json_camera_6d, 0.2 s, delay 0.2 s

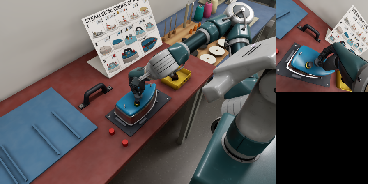R -1 -2 828, 0 69 73, -67 -54 51, 4, tips 15 38 125, 23 56 126, 6 56 125, -10 40 66, -21 39 60. Base. Camera 707, 0 -69 -72
{"arm": {"position": [-0.001, -0.002, 0.828], "rotation": [-0.742, 0.489, -0.460, -0.671, -0.540, 0.509], "gripper": 0.004, "thumb": [0.015, 0.038, 0.125], "index": [0.023, 0.056, 0.126], "middle": [0.006, 0.056, 0.125], "ring": [-0.010, 0.040, 0.066], "little": [-0.021, 0.039, 0.060]}, "base": [0.000, 0.000, 0.000]}

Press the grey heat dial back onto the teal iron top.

{"arm": {"position": [0.000, -0.001, 0.829], "rotation": [-0.742, 0.488, -0.460, -0.671, -0.539, 0.509], "gripper": 0.004, "thumb": [0.015, 0.037, 0.125], "index": [0.023, 0.057, 0.126], "middle": [0.006, 0.056, 0.125], "ring": [-0.010, 0.040, 0.066], "little": [-0.021, 0.039, 0.060]}, "base": [0.000, 0.000, 0.000]}
